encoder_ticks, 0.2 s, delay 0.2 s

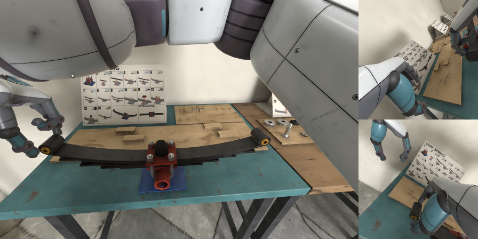R joints 152 -4 -90 102 79 -94 107, 567 312 169, 0 0 -100, 100 -2 0, 36, tips 21 19 153, 21 98 155, 8 54 93. L joints -23 97 73 94 128 -63 -43, 711 493 186, 17 -20 -97, -63 73 -26, 57, tips 21 -19 153, 30 -97 155, 6 -96 155. Torso joints 268. Base. Head -4 31. Camera 271 -6 390, 85 -6 -52, -7 -100 0
3776,2002,1027,3210,2945,978,3263,36,21,19,153,21,98,155,8,54,93,1791,3156,2881,3112,3507,1336,1560,57,21,-19,153,30,-97,155,6,-96,155,268,0,0,2048,2003,2401

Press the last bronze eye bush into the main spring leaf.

3776,2000,1028,3211,2946,977,3266,36,21,20,153,21,96,155,8,54,93,1791,3156,2881,3112,3507,1336,1559,57,21,-19,153,30,-97,155,6,-96,155,268,0,0,2048,2003,2401
